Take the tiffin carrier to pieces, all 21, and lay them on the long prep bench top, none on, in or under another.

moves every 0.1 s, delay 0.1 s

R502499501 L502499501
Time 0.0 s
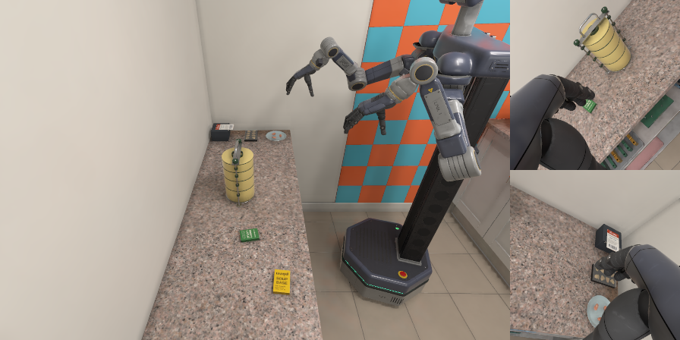C536 R551618569500600500405500532096t515488623i521606624m504606625r487607622l472604602e628613598 L590610454500600500595500468096t515512623i521394624m504394625r487393622l472396602e650619414

B503502502
B509506506
B518511511
B527516517
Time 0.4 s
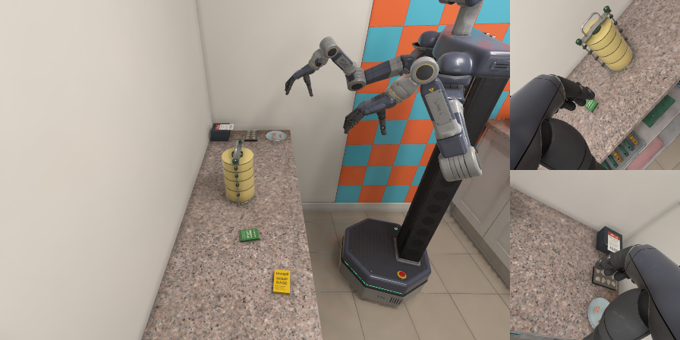C536 R549618567500600500405500531096t515488623i521606624m504606625r487607622l472604602e625613597 L589609453500600500595500469096t515512623i521394624m504394625r487393622l472396602e649619413

B535522522
B541526526
B546530529
B550532532
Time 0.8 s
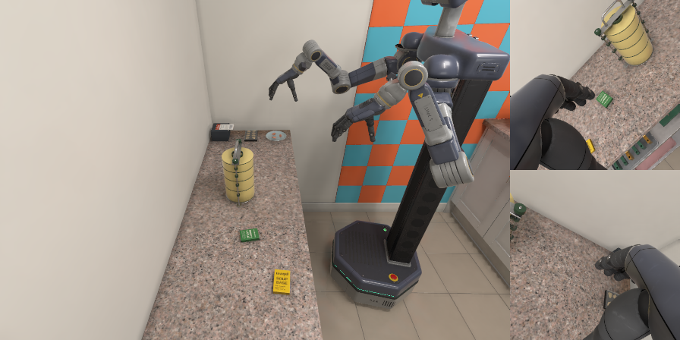C536 R526618551500600500403500524096t515488623i521606624m504606625r487607622l472604602e604612588 L575610440500600500597500476096t515512623i521394624m504394625r487393622l472396602e639619406

B551533533
R502499500 B551533533
B550532532
B548530531
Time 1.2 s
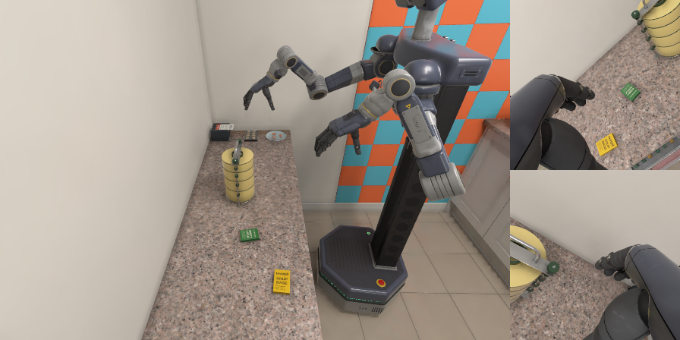C536 R495618522500600500401500512096t515488623i521606624m504606625r487607622l472604602e564612566 L556610418500600500599500488096t515512623i521394624m504394625r487393622l472396602e622619390

B543528528
B537524524
B530519519
B523513514
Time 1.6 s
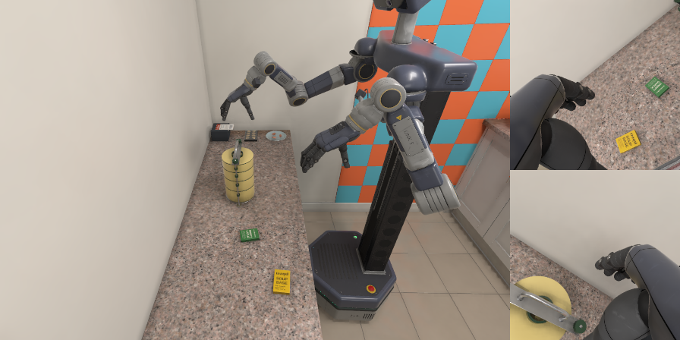C536 R476618501501600500400500505096t515488623i521606624m504606625r487607622l472604602e542613551 L544610402500600501600500495096t515512623i521394624m504394625r487393622l472396602e613619380

B514508509
hold
hold
hold
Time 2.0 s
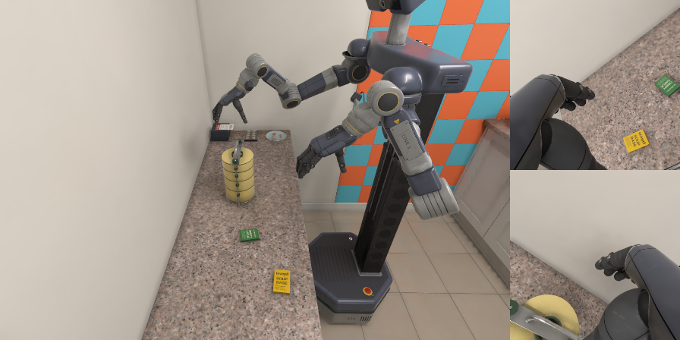C536 R473618498500600500400500503096t515488623i521606624m504606625r487607622l472604602e538613548 L543610399500600500600500497096t515512623i521394624m504394625r487393622l472396602e611619378

hold
L498501499
hold
hold
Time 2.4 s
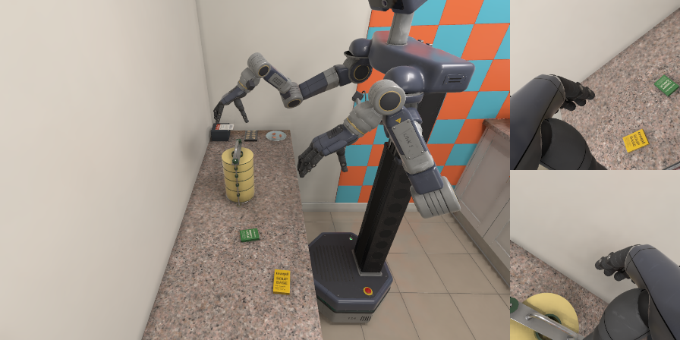C536 R472618498500600500400500503096t515488623i521606624m504606625r487607622l472604602e538612548 L543610399500600500600500497096t515512623i521394624m504394625r487393622l472396602e611619378

hold
hold
hold
hold
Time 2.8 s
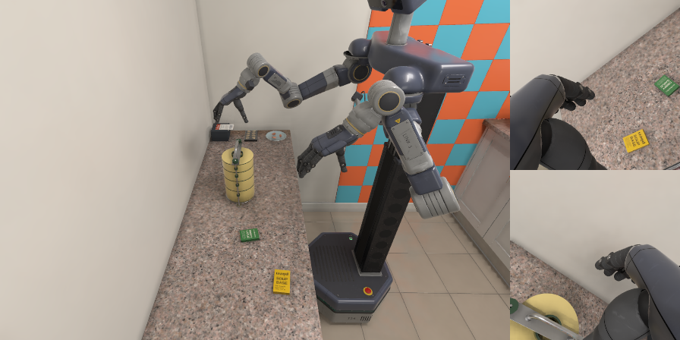C536 R473618498500600500400500503096t515488623i521606624m504606625r487607622l472604602e538613548 L543610399500600500600500497096t515512623i521394624m504394625r487393622l472396602e611619378

Rr500498500
Ri501500500m501500500r500475500l501490505
Ri502500500m502500500r501445484l504460505
Ri502500500r502441459l507438483
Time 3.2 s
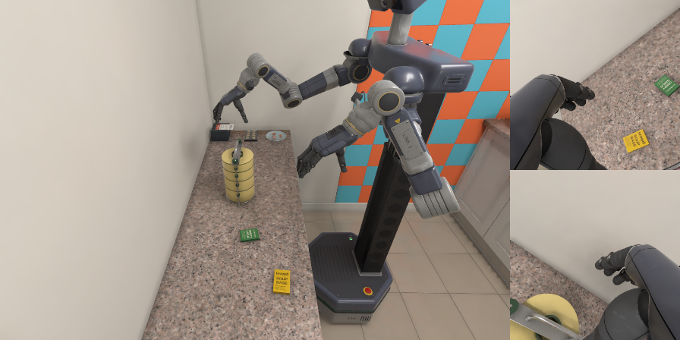C536 R472618498500600500400500503096t515488623i522605624m505606625r488578620l473590609e538613548 L543610399500600500600500497096t515512623i521394624m504394625r487393622l472396602e611619378

Rr502462446l506448457
Rr501488462l503476456
Rr501499484l500498474
Rl500500493
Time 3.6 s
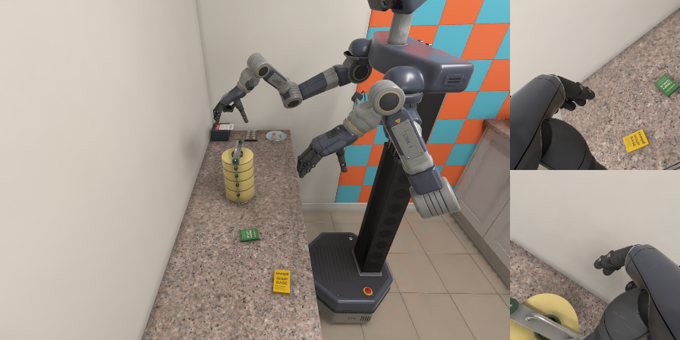C536 R473618498500600500400500503096t515488623i523606624m506606625r490540567l478538563e538613548 L543610399500600500600500497096t515512623i521394624m504394625r487393622l472396602e611619378

R501500502500501500500t500503501i501497501m500496500r500500499l500501496
R503504507500507500500t500512503i500491503m500494501r500500498l501500497
R504509512500512500500t500503501i500493501m500497500r500500499l501501498
R504512515500515500500t500504500i500496500m500496500
